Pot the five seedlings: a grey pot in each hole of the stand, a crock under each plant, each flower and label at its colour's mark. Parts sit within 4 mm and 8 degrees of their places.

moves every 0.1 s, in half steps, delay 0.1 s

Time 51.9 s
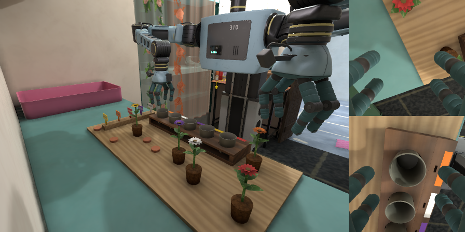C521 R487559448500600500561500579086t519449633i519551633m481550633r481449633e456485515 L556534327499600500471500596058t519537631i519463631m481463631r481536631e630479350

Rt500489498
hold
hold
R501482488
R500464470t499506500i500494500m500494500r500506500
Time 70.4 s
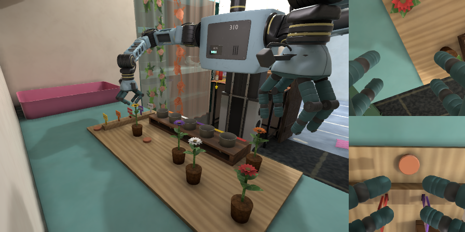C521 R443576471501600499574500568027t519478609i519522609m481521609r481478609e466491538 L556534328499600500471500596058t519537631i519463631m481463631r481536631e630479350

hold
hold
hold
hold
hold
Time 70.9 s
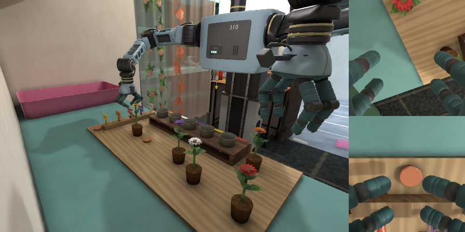C521 R443578472500600500574500567027t519478609i519522609m481521609r481478609e466491538 L556534328499600500471500596058t519537631i519463631m481463631r481536631e630479350

hold
R502500497
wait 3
R502498501
hold
hold
R506522502
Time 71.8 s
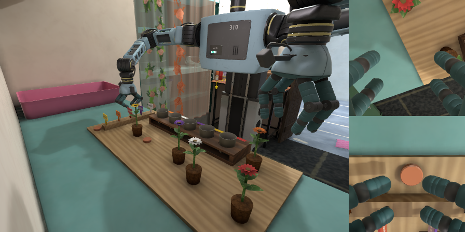C521 R443578472500600500574500567027t519478609i519522609m481521609r481478609e466491537 L556534328499600500471500596058t519537631i519463631m481463631r481536631e630479350

R508544503
R510562503
R509564505500502500500
R508558503
R505548504
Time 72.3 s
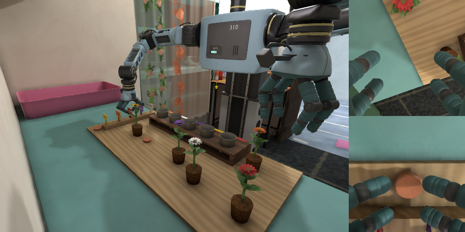C521 R444589472500600500574500567027t519478609i519522609m481521609r481478609e464493534 L556534328499600500471500596058t519537631i519463631m481463631r481536631e630479350

R504530501500500500500
hold
R502504501
R502502501t500504501i500495501m500495501r500504501
hold
Rt500504500r500504500
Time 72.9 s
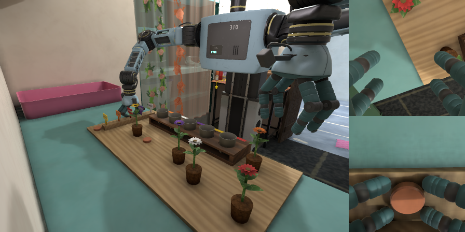C521 R444593472500600500574500567024t519480609i519520609m481520609r481480609e463494532 L556534328499600500471500596058t519537631i519463631m481463631r481536631e630479350

Rt500505500i500495500m500495500r500505500
Rt500505500i500495500m500495500r500505500
Rr500505500
Rt500500499i500499499m500498499r500501499
Rt500500499i500498498m500498498r500501498
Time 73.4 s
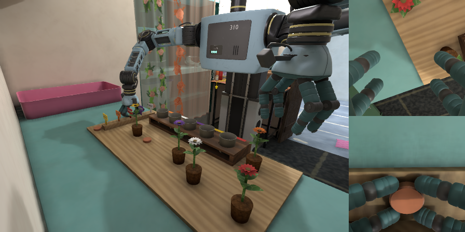C521 R444593472500600500574500567013t519486609i519514609m481514609r481486609e463494532 L556534328499600500471500596058t519537631i519463631m481463631r481536631e630479350

hold
Rr500501499
hold
hold
R502472501
R502438501
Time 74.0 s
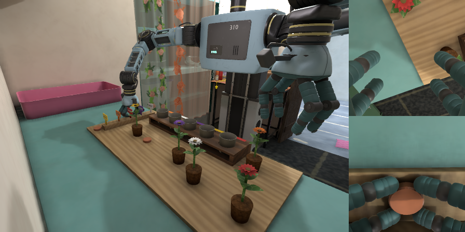C521 R444593472500600500574500567013t519485608i519514608m481513608r481485608e463494532 L556534328499600500471500596058t519537631i519463631m481463631r481536631e630479350

R501394498i500499500m500499500
R507370498
R529364485
R556376470
R592408450
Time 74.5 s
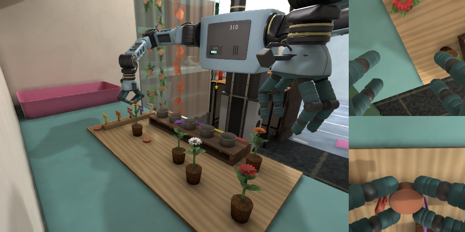C521 R448568470500600499574501567013t519485608i519514608m481514608r481485608e468490540 L556534328499600500471500596058t519537631i519463631m481463631r481536631e630479350

R616440435m500499499
R635470427
R639488425
R639504425
R630516431e453498385
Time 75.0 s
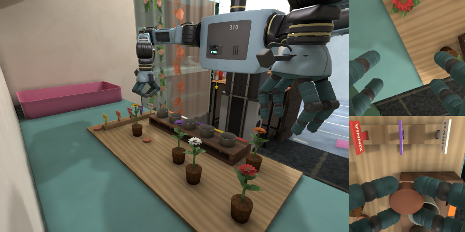C521 R473561455499600500574500567013t519485608i519514608m481514608r481485608e461489528 L556534328500600500471500596058t519537631i519463631m481463631r481536631e630479350

R602536447i500499499e464504399
R569550467
R537560485r500501500
R516560495
R506544502
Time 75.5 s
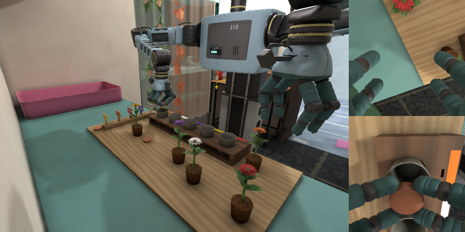C521 R487571448500600501574500567013t519485608i519514608m481514608r481485608e456492513 L556534327499600500471500596058t519537631i519463631m481463631r481536631e630479350

hold
hold
R502500501
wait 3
Ri500500501m500499500r500500499
Rt500498500i500502500m500502500r500498500
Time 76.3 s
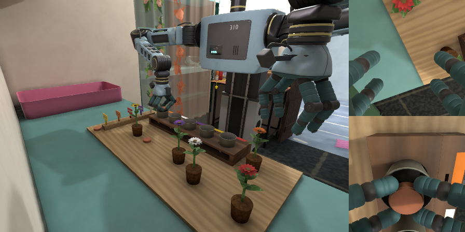C521 R488574448500600500574500567013t519485608i519514608m481514608r481485608e456493512 L556534327499600500471500596058t519537631i519463631m481463631r481536631e630479350

Rt500496500i500504500m500504500r500496500
Rt500496500m500504500r500496500
hold
Ri500503500m500503500r500498500
Rr500499501
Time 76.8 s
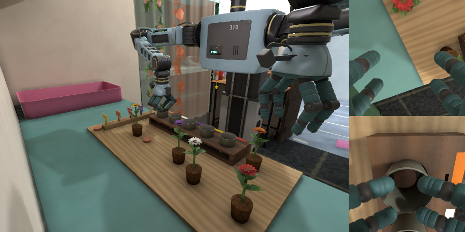C521 R488574448500600500574500567021t519481608i519518608m481517608r481481608e456493512 L556534327499600500471500596058t519537631i519463631m481463631r481536631e630479350

Rt500499501i500502501m500502501r500499501
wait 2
R499492502
R499488502t500495501i500505501m500506501r500494501
R499488502t500484510i500518511m500518511r500482511
R499492502t500482511i500515510m500516510r500485510
